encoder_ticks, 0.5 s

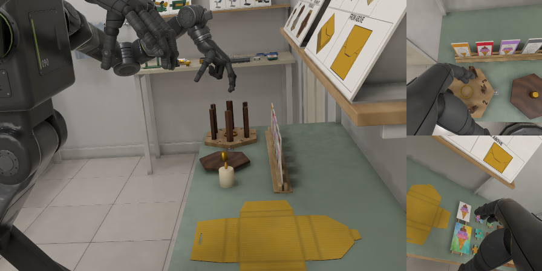R joints 81 77 -46 132 -103 102 -118, 359 -330 1162, 0 0 -100, 97 -26 0, 96, tips 15 -12 123, 21 106 124, 4 106 125, -13 107 122, -28 104 102. L joints 28 56 -11 108 66 -94 56, 433 329 984, -20 -46 -86, -86 -33 38, 96, tips 15 12 123, 24 -105 124, 6 -106 125, -10 -40 66, -22 -39 60. Torso joints 334. Camera 522 -1020 1259, -10 95 -31, 99 7 -9
2975,2925,1524,3551,872,3212,705,96,15,-12,123,21,106,124,4,106,125,-13,107,122,-28,104,102,2371,2682,1922,3282,2795,981,2683,96,15,12,123,24,-105,124,6,-106,125,-10,-40,66,-22,-39,60,334

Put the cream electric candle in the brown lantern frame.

2975,2925,1524,3550,873,3212,705,96,15,-12,123,21,106,124,4,106,125,-13,107,122,-28,104,102,2544,2538,1596,3262,2661,1028,2811,96,15,12,123,23,-106,124,6,-106,125,-10,-40,66,-21,-39,60,335
